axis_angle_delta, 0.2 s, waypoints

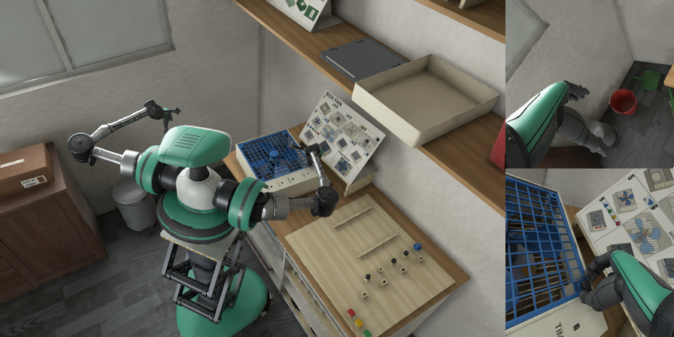R 611 -273 907, 1 1 -100, 100 7 1, 26, tips 15 26 124, 24 67 125, 6 67 125, -10 41 63, -22 40 56. L 365 405 1096, 0 0 -100, -91 -42 0, 96, tips 15 12 123, 21 -106 124, 4 -106 125, -13 -107 122, -28 -104 102. Base. Camera -663 -551 2271, 60 29 -74, 43 -90 -1

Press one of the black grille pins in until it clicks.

right position: 0.1 0.0 0.3; rotation: -0.33 0.94 0.00 0.3; gripper: 2.6; thumb: 0.0 0.0 0.0; index: 0.0 0.0 0.0; middle: 0.0 0.0 0.0; ring: 0.0 0.0 0.2; little: 0.0 0.0 0.1
left position: 0.0 0.0 0.0
base: 0.0 0.0 0.0
